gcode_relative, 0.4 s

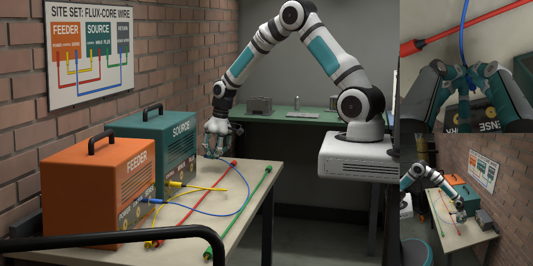R 586 -237 865, 16 0 -99, 95 27 15, 12, tips 0 -14 144, 13 -3 145, 10 11 146, -12 8 145, -7 -4 142. Base. Camera 58 1760 1359, 27 -94 -20, -96 -28 1

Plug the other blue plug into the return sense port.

G91 G1 X42.6 Y9.1 Z-6.1 A-0.7 B-0.2 C2.9 S0.0
